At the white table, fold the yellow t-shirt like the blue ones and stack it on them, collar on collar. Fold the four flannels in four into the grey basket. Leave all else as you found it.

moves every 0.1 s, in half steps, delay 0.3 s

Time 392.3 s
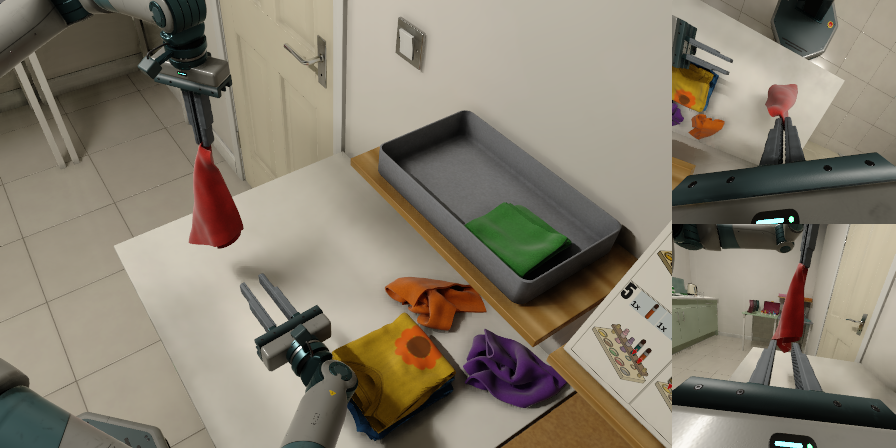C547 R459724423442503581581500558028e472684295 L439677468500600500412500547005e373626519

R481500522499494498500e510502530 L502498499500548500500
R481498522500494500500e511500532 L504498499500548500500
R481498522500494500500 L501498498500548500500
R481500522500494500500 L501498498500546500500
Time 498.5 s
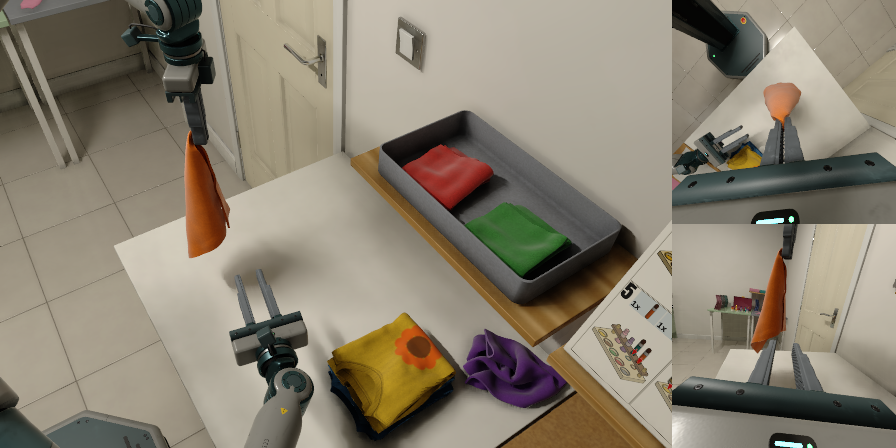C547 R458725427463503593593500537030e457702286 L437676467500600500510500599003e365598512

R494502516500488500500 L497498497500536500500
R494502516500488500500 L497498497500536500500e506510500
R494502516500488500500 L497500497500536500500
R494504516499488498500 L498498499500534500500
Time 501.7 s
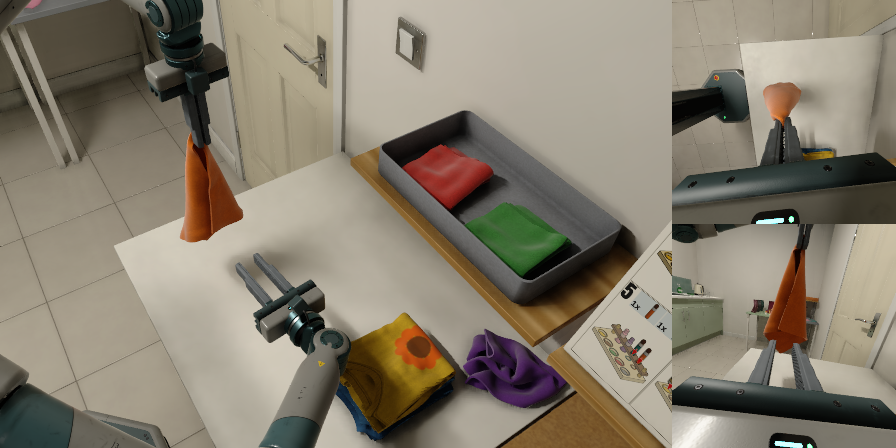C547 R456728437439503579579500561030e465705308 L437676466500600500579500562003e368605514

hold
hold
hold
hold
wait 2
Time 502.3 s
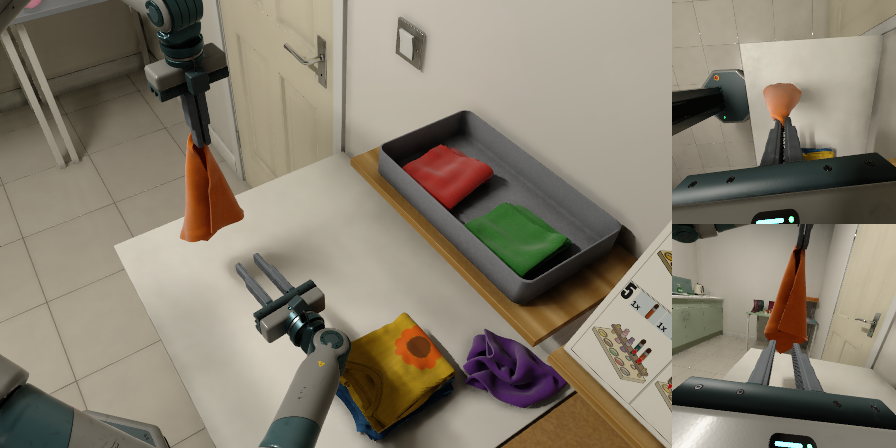C547 R456728437439503579579500561030e465705308 L437676466500600500579500562003e368605514

hold
hold
hold
R496496501 L496498499500498500500
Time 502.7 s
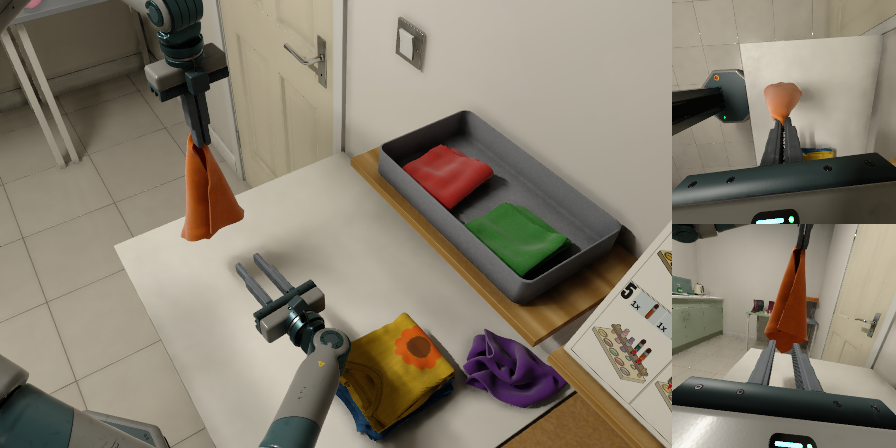C547 R456728437439503579579500561030e465705308 L437676466500600500579500562003e368605514

R495496503500502500500 L496498499500494500500
R495496505500504500500 L496498499500488500500
R493496506 L498498501500486500500
R493496506500506500500 L498498501500482500500
R493494506 L498498501500482500500
R493496506499506498500 L496498501500480500500
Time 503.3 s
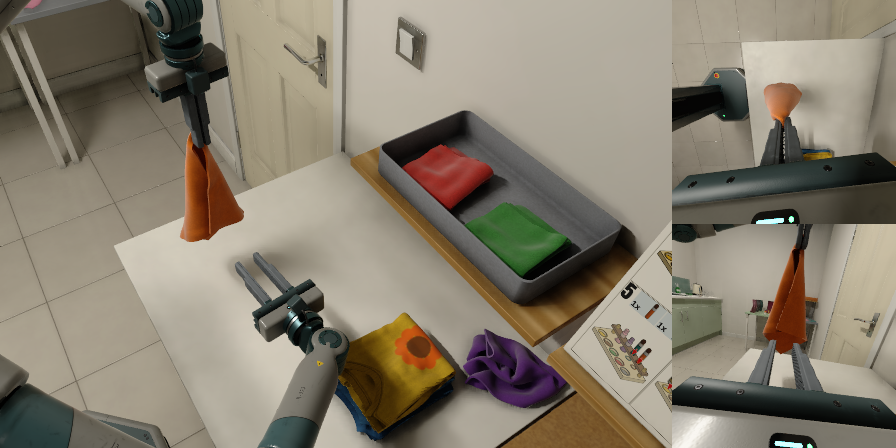C547 R455728438440503580580500560030e465705308 L437676466500600500575500566003e367605514

R493494506499506498500 L496498499499480498500
R491496506500508500500 L496498499499476498500e499490496
R491494506500508500500 L496498501500476500500
R492494508500508500500 L496498501500474500500
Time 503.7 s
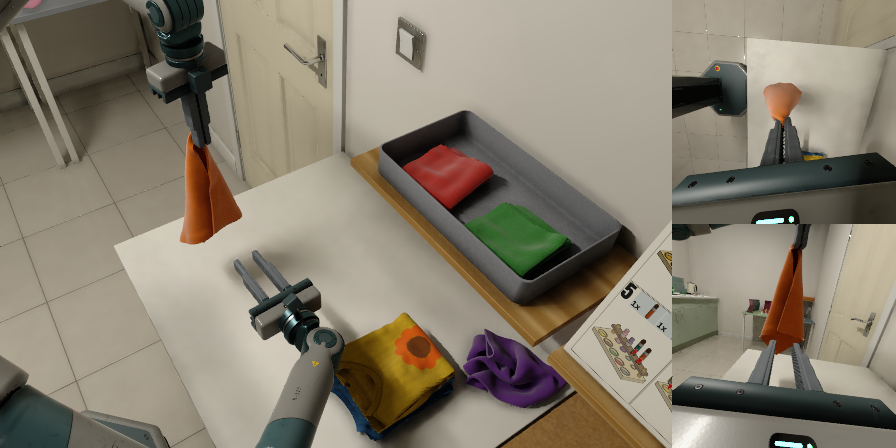C547 R455727439443503582582500557030e464705306 L437676466500600500566500575003e367604514

R492494508500508500500 L498498501500474500500
R492494508500508500500 L498498501500472500500
R492494508500508500500 L498498501500472500500
R492494508500508500500 L496498499500470500500
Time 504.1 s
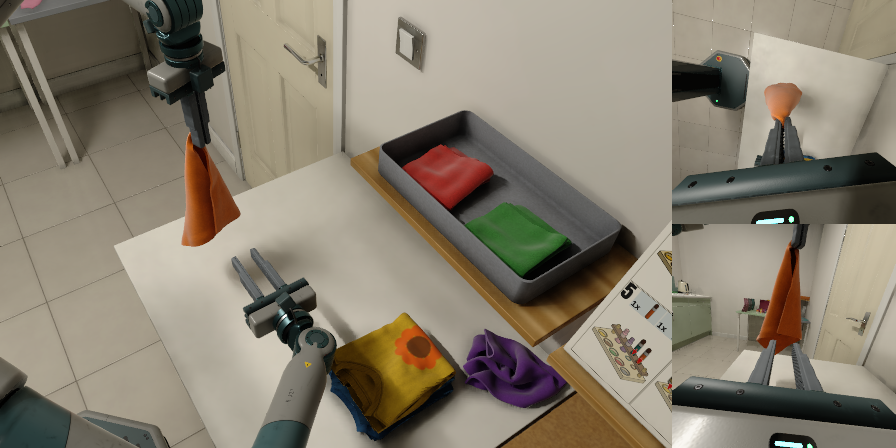C547 R454727440446503584584500554030e463705305 L437676466500600500556500583003e367602513

R492494508500508500503 L496498499500470500500
R490494509500508500500 L496498499500470500500
R490494509500508500496 L498498501500472500500
R490494509500508500500 L498498501500472500500e500490492
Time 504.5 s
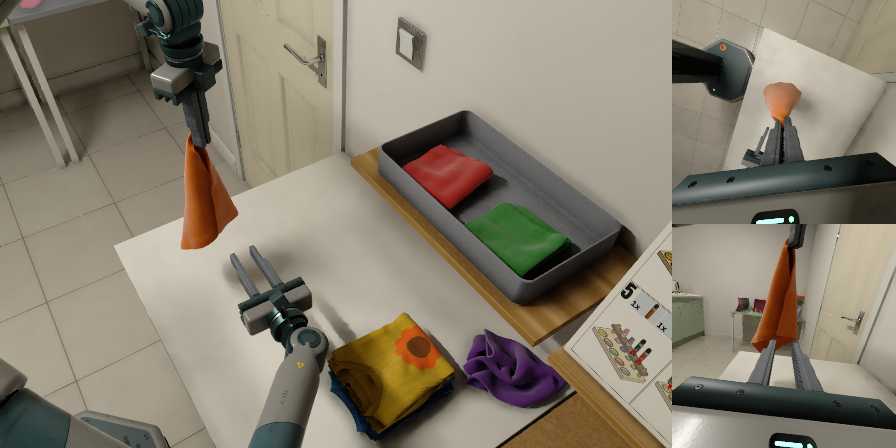C547 R453726442450503587587500550032e463706304 L437676466500600500542500591003e367601513

R492494508500508500500e502498499 L498498501500472500500
R494494508499508498500 L496498501500472500500
R492494508499508498500 L496498501502472499500
R492494508500508500500 L496498501501472498500
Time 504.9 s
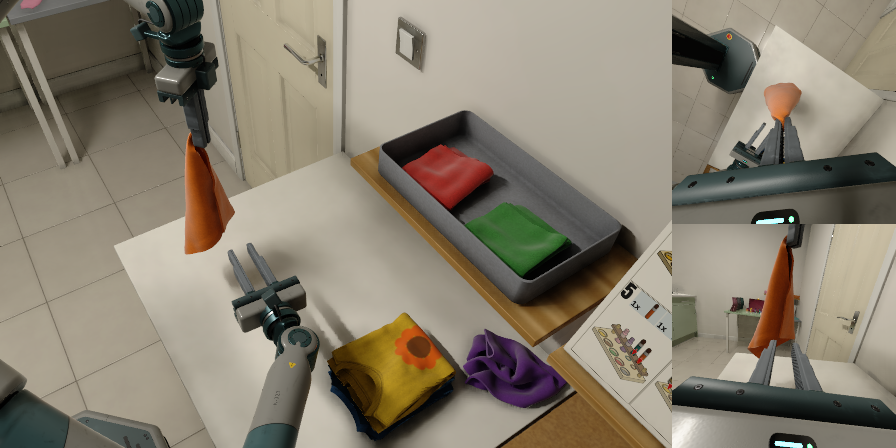C547 R452726443454503589589500546028e462706302 L437676466500600500527500596003e366600512

R492496508500508500500 L496498501499474498500
R494494508500506500500 L496498501499476498500
R494494508500506500500 L496498501500476500500
R494494508500506500500 L498498499500478500500
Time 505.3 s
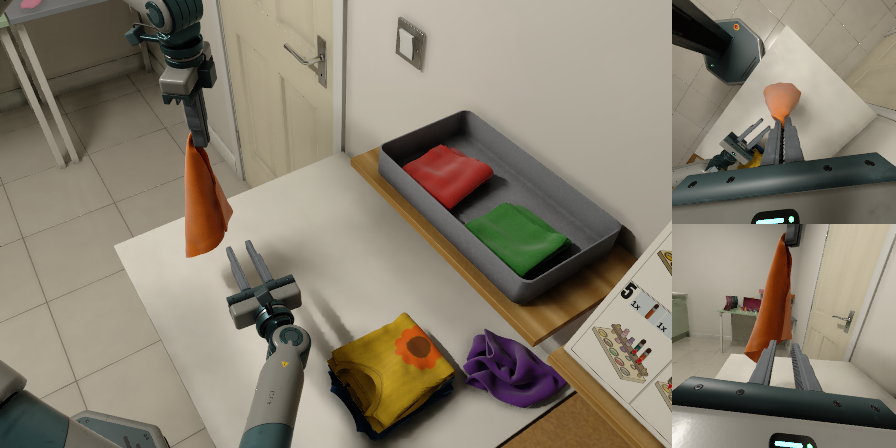C547 R451725445458504591591500542028e462706302 L437676466500600500511500599003e366598511

R491496506500506500500 L498498499500478500500
R493496506500506500500 L498498499500480500500
R493496504 L496498501500482500500
R495496503500504500500 L496498501500484500500
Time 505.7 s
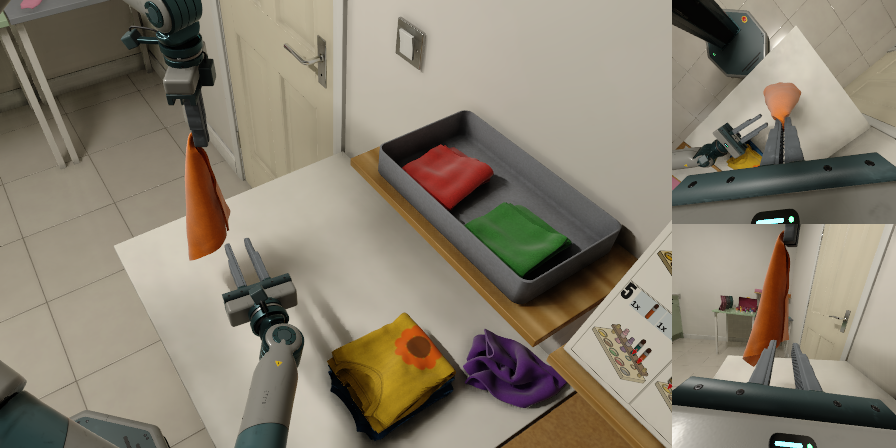C547 R450724446462504592592500538028e461706301 L438676466500600500497500600003e366597511

R495496503500504500500 L496498501500486500500
hold
hold
hold
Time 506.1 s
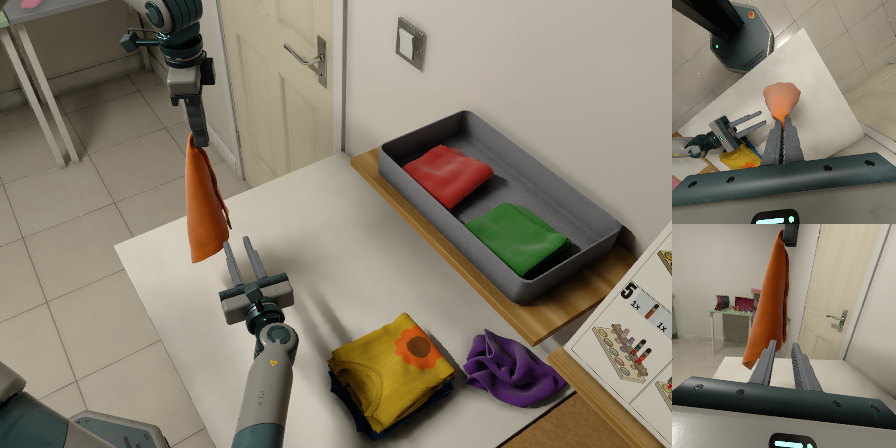C547 R450724446464503593593500536028e461706301 L437676466500600500489500599003e366597510

hold
R496498501
hold
hold
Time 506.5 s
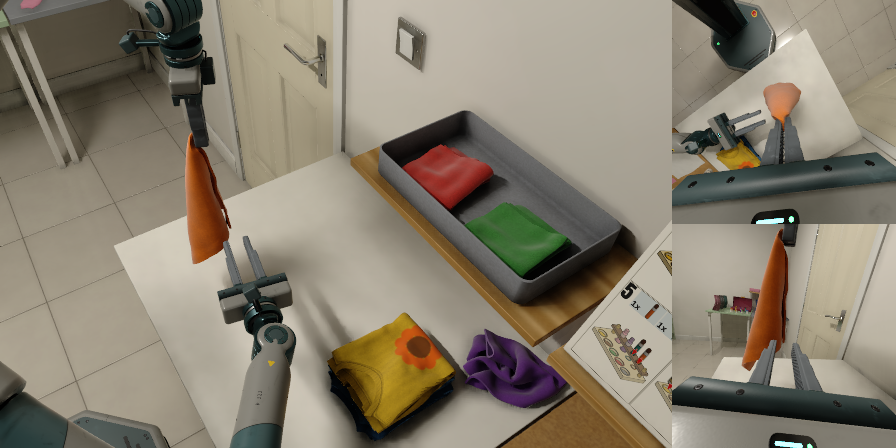C547 R450724447464503593593500536028e461707301 L437676466500600500487500599003e366596510

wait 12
R498498507
R498498515499502498500
R497496526
R496496530500504500500
R493496535500504500500
R491498538500506500500
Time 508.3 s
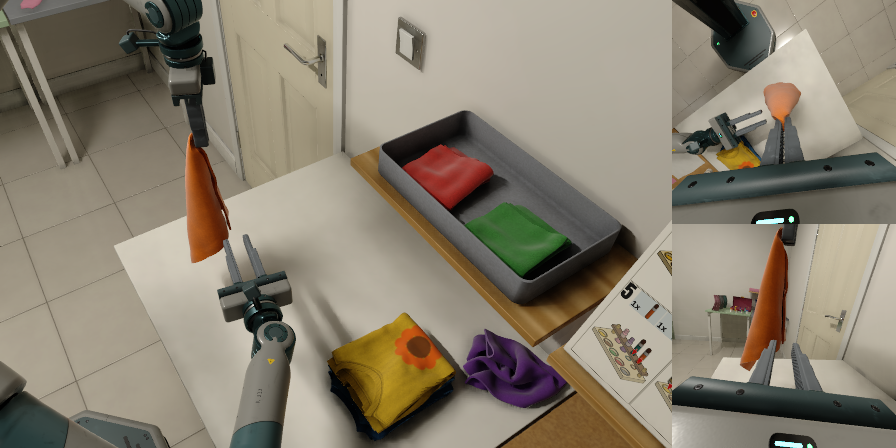C547 R450724449465504594594500535028e461707302 L437676466500600500487500599003e366596510

R490498538
R488498539
R487498537
R486498533
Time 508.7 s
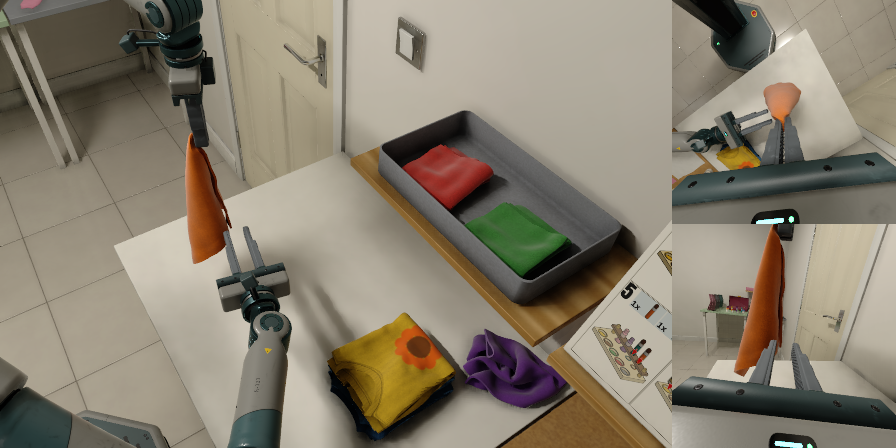C547 R449724455467504594594500533028e462708307 L437676466500600500487500599003e366596510

R487498528
R487498522
R492498515
L498498499
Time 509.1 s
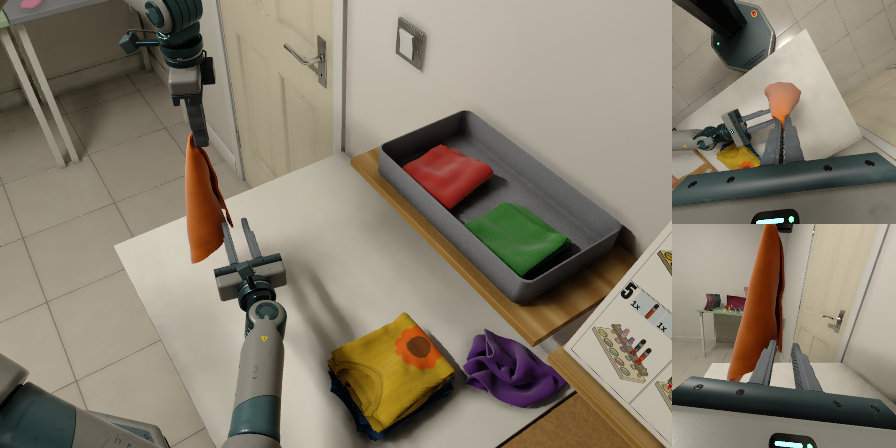C547 R447724460468504595595500532028e463709313 L437676466500600500487500599003e366596510

hold
hold
hold
hold
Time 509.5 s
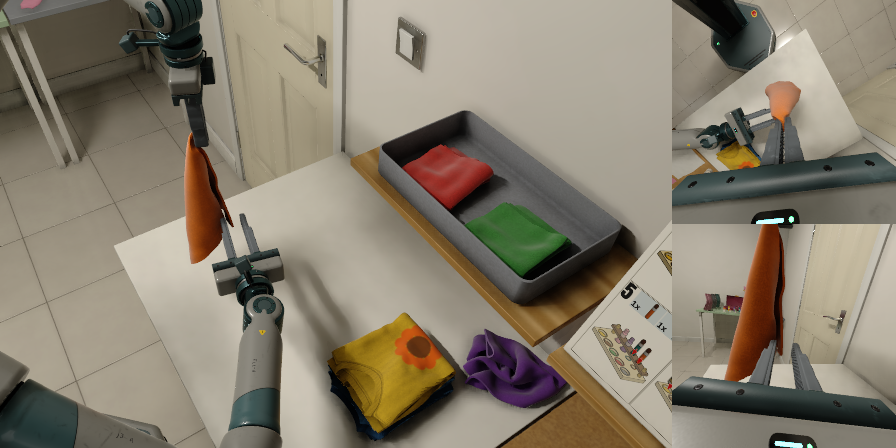C547 R446724462468504595595500532028e463709314 L437676466500600500487500599003e366596510

hold
hold
hold
hold
hold
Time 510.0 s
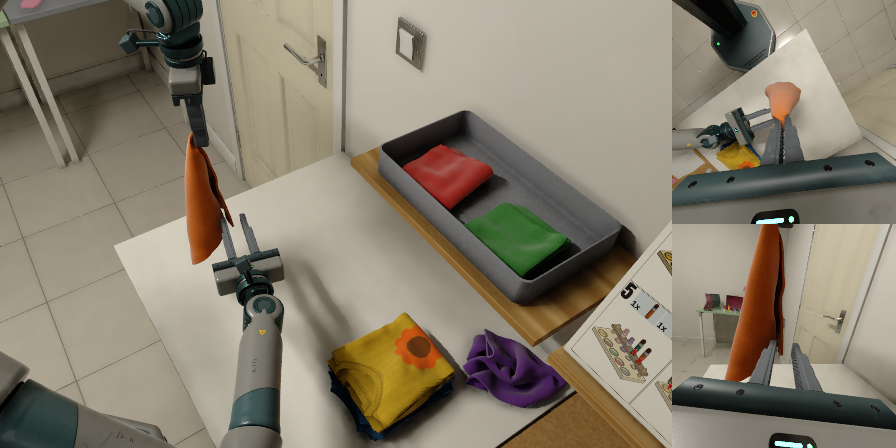C547 R446724462468504595595500532028e463709314 L437676466500600500487500599003e366596510

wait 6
R494498502500500500492
R493498504500500500482
R492498508
R492498510500500500495
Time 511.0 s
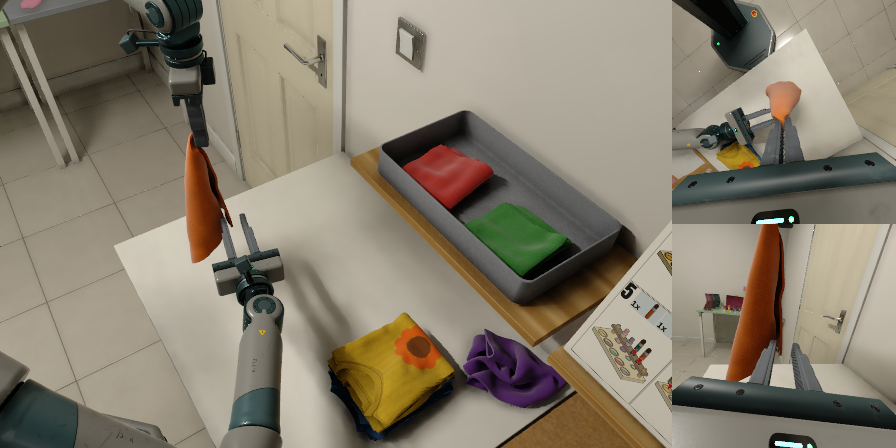C547 R446724462468504595595500532023e463709314 L437676466500600500487500599003e366596510

R492498510500500500495
R494498508
R495498505
hold
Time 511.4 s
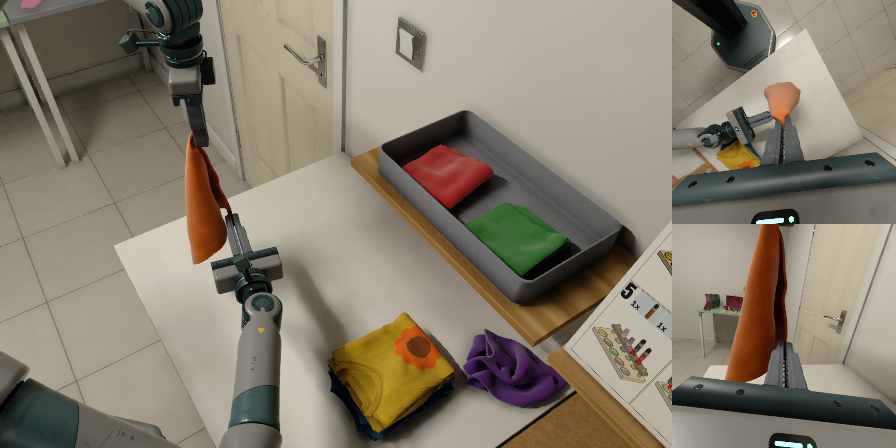C547 R445724464468504595595500532003e463710316 L437676466500600500487500599003e366596510

hold
hold
hold
hold
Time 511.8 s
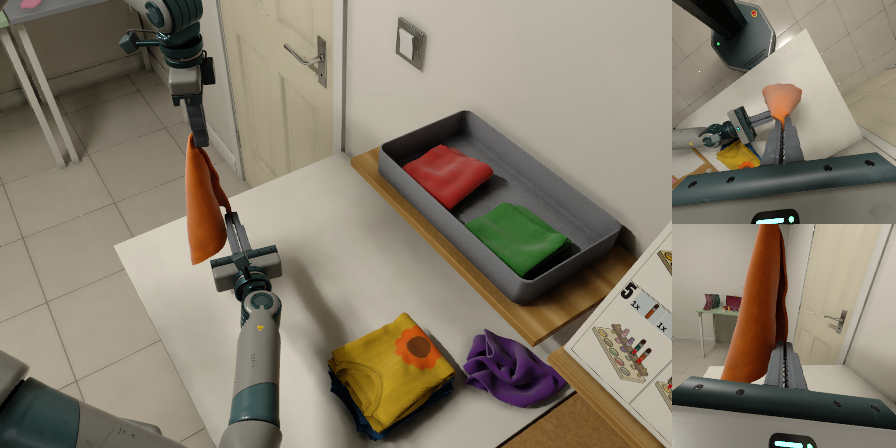C547 R445724465468504595595500532003e463710316 L437676466500600500487500599003e366596510

hold
hold
hold
hold
hold
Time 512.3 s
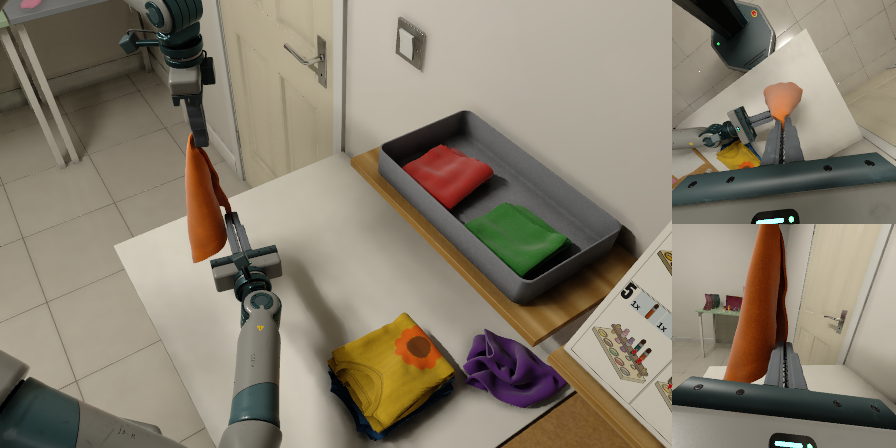C547 R445724465468504595595500532003e463710316 L437676466500600500487500599003e366596510

hold
hold
hold
hold
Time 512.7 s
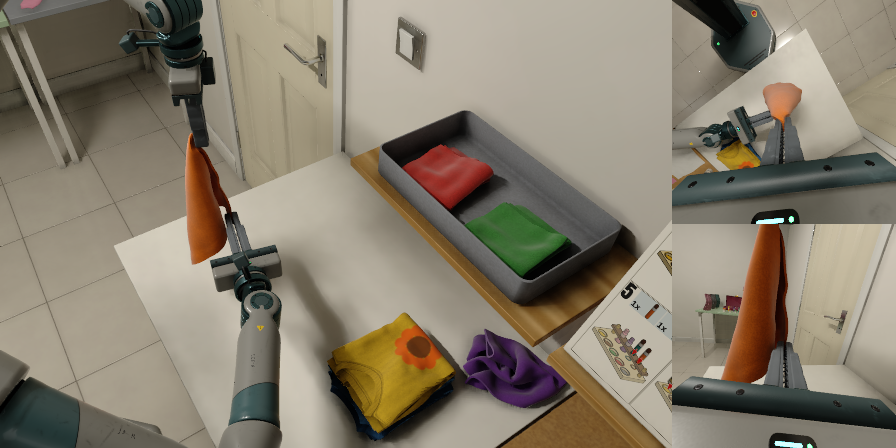C547 R445724465468504595595500532003e463710316 L437676466500600500487500599003e366596510

hold
hold
hold
hold
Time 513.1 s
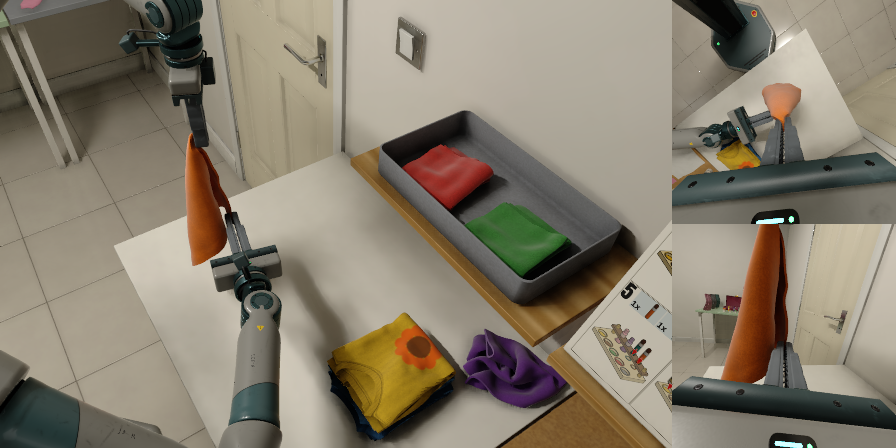C547 R445724465468504595595500532003e463710316 L437676466500600500487500599003e366596510

hold
hold
hold
hold
hold
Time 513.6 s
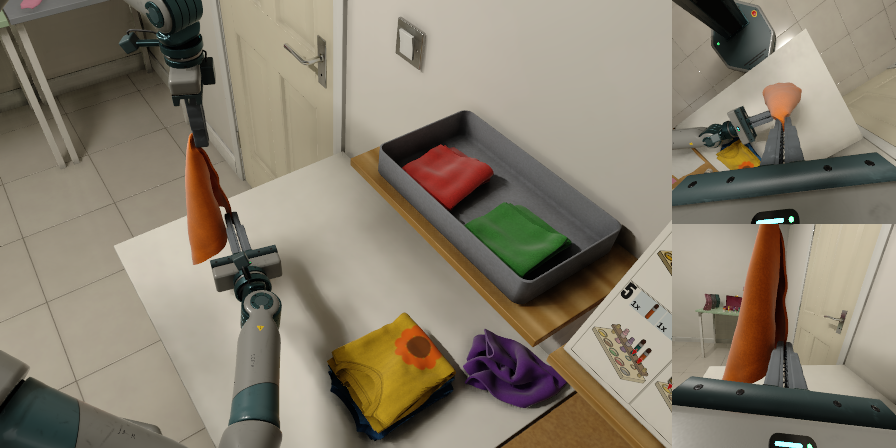C547 R445724465468504595595500532003e463710316 L437676466500600500487500599003e366596510

hold
hold
hold
R497498497495498497500 L494500500500502500500
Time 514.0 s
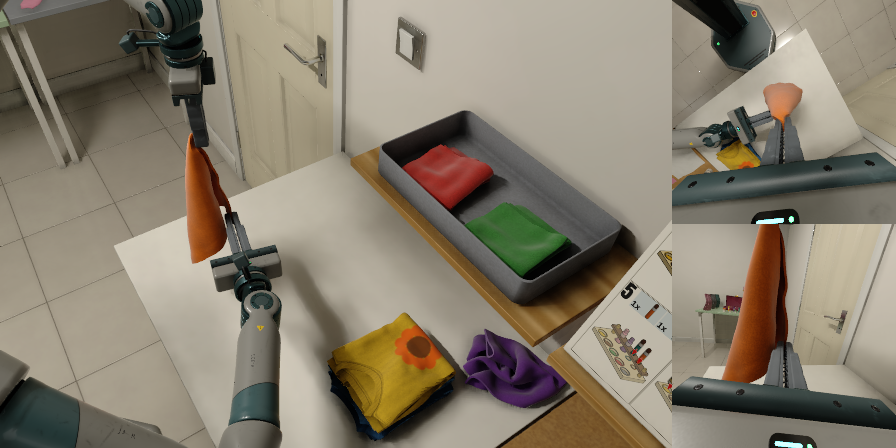C547 R445724465468504595595500532003e463710316 L437676466500600500487500599003e366596510

R498498492493498496500 L492500500499506498500
R499496490488498495500 L490502503499508498500
R498498486486498493500 L488502503499510498500
R498496486485498492500 L488502503498512499500e494504508
R500498484483498492500 L486502504498514499500e492504508
R500498484483498490500 L486504504499514498500e492506510
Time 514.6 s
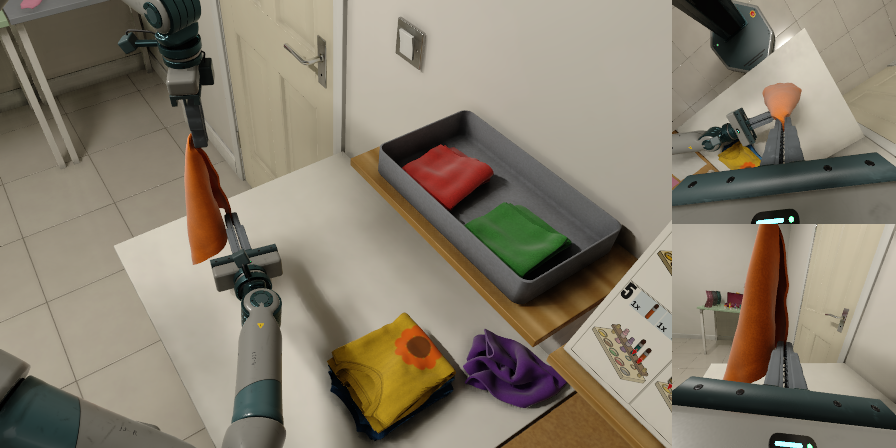C547 R445724464467508594594500533003e467703316 L437676466501600500490500600003e365597511

R502496483481496491500 L485506504499514498500e491512513
R499496482480496489500 L485506504499516498500
R501496479478496489500 L485506504499516496500
R500496477477496490500 L483506505499518496500
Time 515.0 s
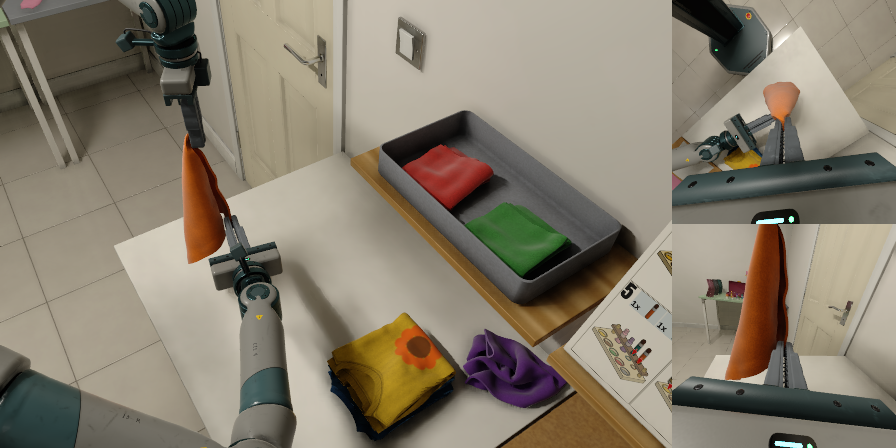C547 R445724461467520592594498534003e474690316 L435677466502600499499501600003e363597513

R502494477477496490500 L481508505499518496500
R501492475476496488500 L481510507498520499500
R501492473476496488500 L482512509498520499500
R501490473474496486500 L482514509498520499500
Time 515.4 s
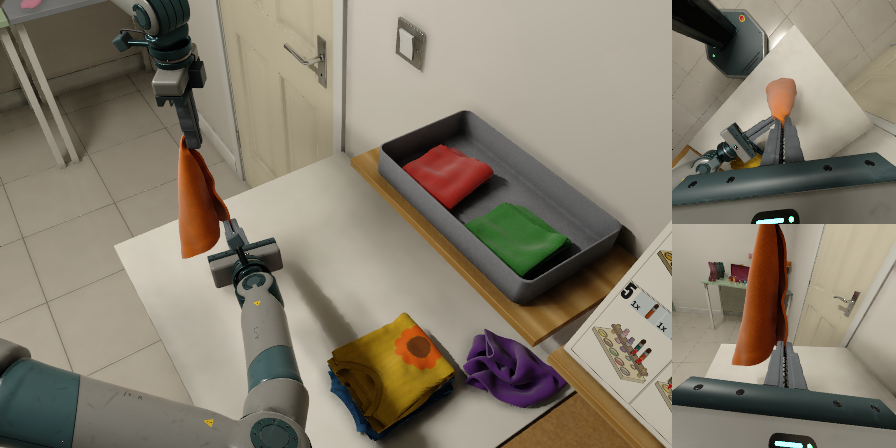C547 R446723457466533588593497537003e480672318 L432679467504600499509501600003e360599516

R502490470474496486500 L480514510499520496500
R502488470472496487500 L478516510499522496500
R502486468472496487500 L478516510499522496500
R502484470471496485500 L478520510499522496500
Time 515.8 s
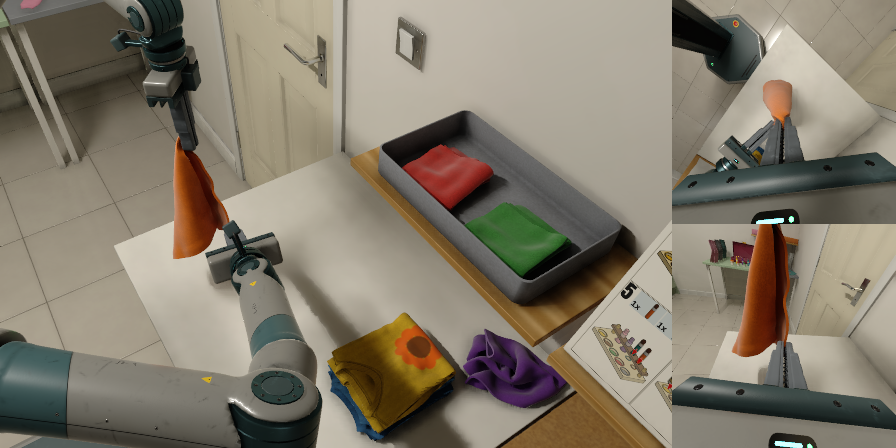C547 R446722453467545583592496539003e483651323 L430681469504600497518502598003e357602519

R502482470471496485500 L478522510499522496500
R502482470471496485500 L480522510499524496500e484520519
R502480468471496485500 L480524510499524496500
R500478469471496485500 L481524507497524497500
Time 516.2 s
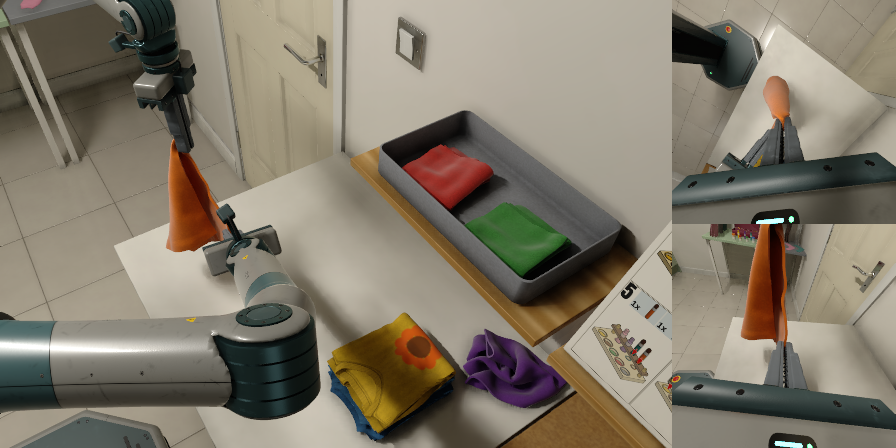C547 R447720448470561573591495541003e481628331 L427685471506600496532502595003e354606523

R498478469471494485500 L481528507497522497500
R499476471472494487500e455412547 L483528507499522496500
R499476473472496487500e460428536 L483528505499522496500
R499478473471496485500e463440533 L484528502499522498500
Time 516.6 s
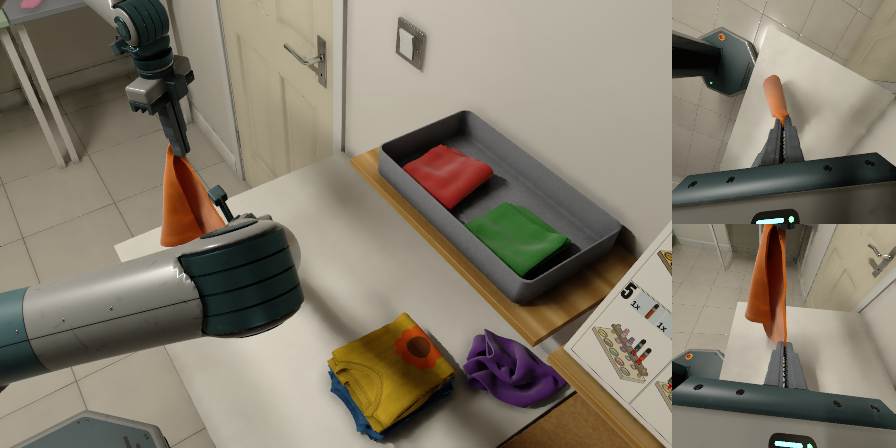C547 R447717443474574562589495544003e474607341 L424689472507599493545503589003e351609526

R499478473471496485500e462442535 L485526500499522498500
R498478476471496485500e460446538 L487526499499522498500
R496476478472498487500 L488526501499522496500
R493478481474496486500 L488526501499522496500
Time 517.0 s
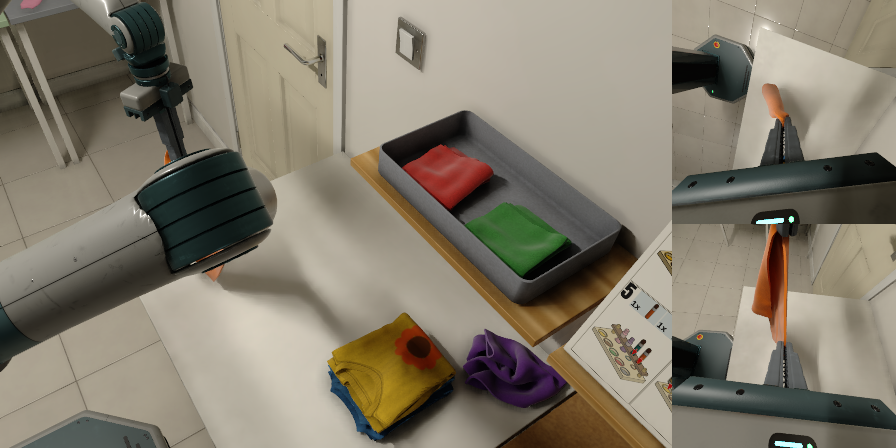C547 R447713439479585548588495548003e467595347 L421694473508599492555503583003e349613529

R493478481474496486500e466464536 L489524499499520496500
R493482481474496488500e475476530 L489522497499520498500
R495482483476496488500e481484524 L491522496499520498500
R495484483477498490500e484488525 L493520496499518498500
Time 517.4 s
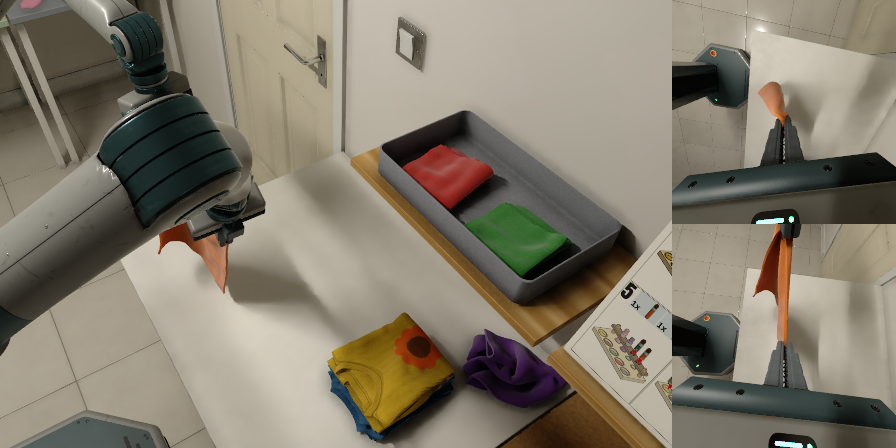C547 R447710436484592536587496550003e459586353 L420698473509599490564502577003e347618531

R493484483478498489500e484488527 L493518496499518498500
R494484485478498489500e484490527 L492516494499516498500
R492486486480496489500e485492529 L492516494501516498500
R494488487481496491500e489498528 L493514496501516498500
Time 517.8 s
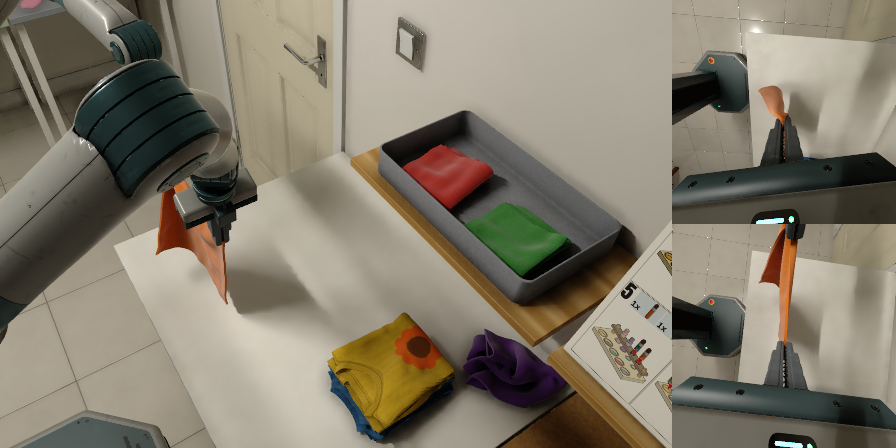C547 R446707434489597523586497552003e456583357 L419702473509599488572502569003e346621532

R494488487481496491500e491500527 L493512496501514498500
R494490487481498493500e494504524 L493512496499514498500
R494492487483498492500e496506524 L495512495500512500500
R495492489486498493500e499506521 L495510495500512500500
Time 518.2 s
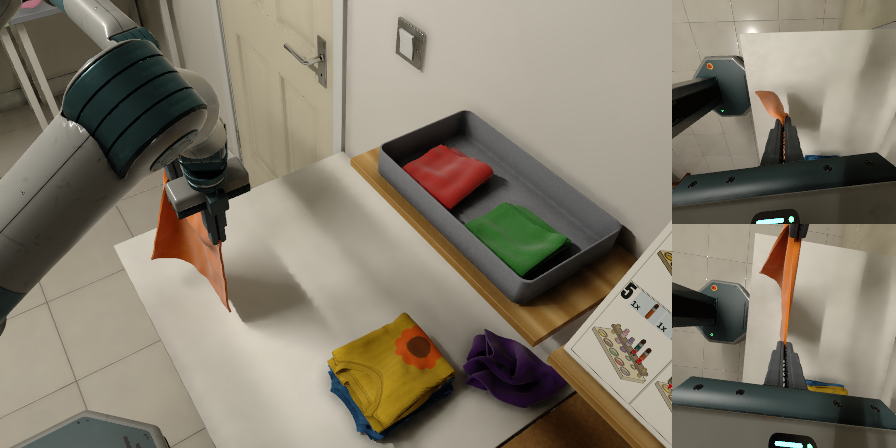C547 R445705432494599512585498553003e453581361 L418705472510599487578501562003e346623533

R497492490488498493500e501508518 L495508497502510499500
R498494492490498494500 L495504497
hold
hold
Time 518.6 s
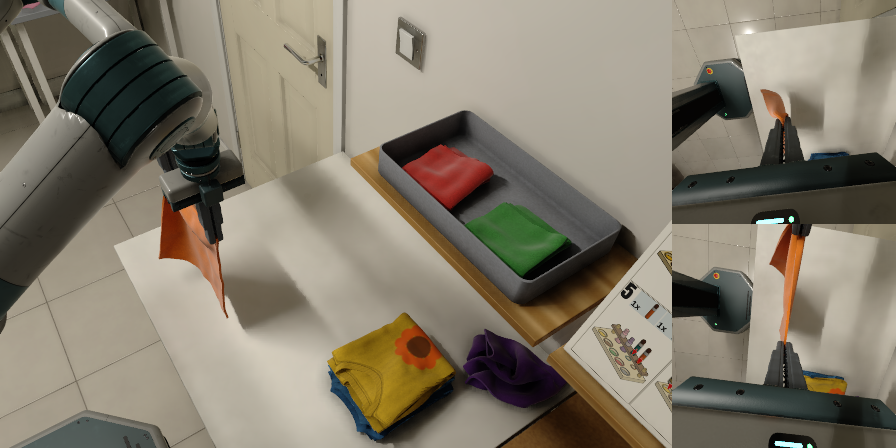C547 R444703431499600502584500555003e452581364 L417707471509598485583501556003e346625533

hold
hold
R500500494
hold
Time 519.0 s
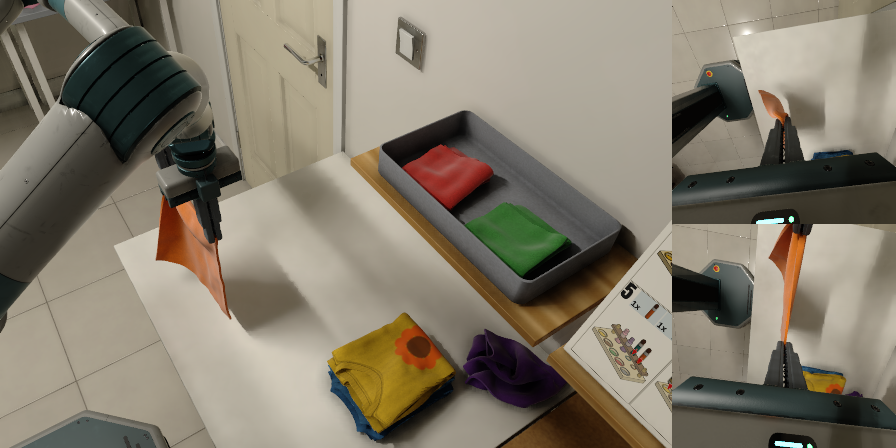C547 R444703431500600500584500555003e451581365 L417708471510598485584500554003e346625533

hold
hold
hold
hold
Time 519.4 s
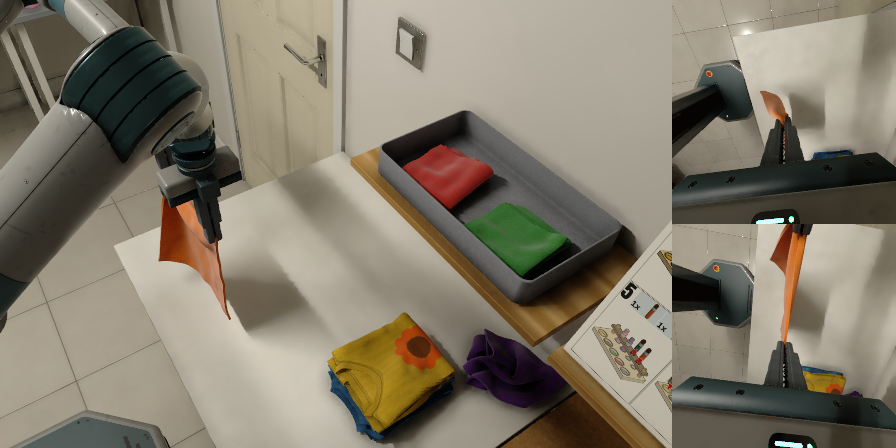C547 R444703431500600500584500555003e451581365 L417708471510598485584500554003e346625533

hold
hold
hold
hold
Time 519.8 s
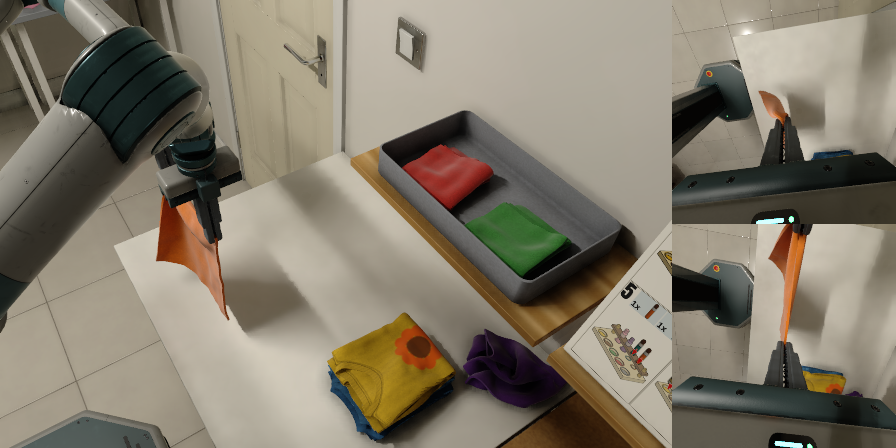C547 R444703431500600500584500555003e452581365 L417708471510598485584500554003e346625533

hold
hold
hold
hold
